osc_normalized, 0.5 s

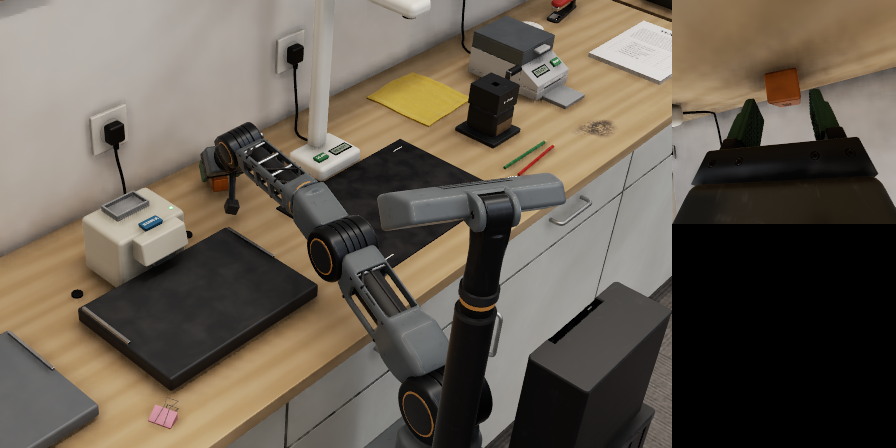R 794 -195 41, 63 -29 -72, 43 90 1, 58. Camera -565 1057 1245, 52 -62 -58, -74 -67 6

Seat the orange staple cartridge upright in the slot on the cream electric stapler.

[0.005, -0.001, -0.034, 0.001, -0.015, -0.007, 0.62]
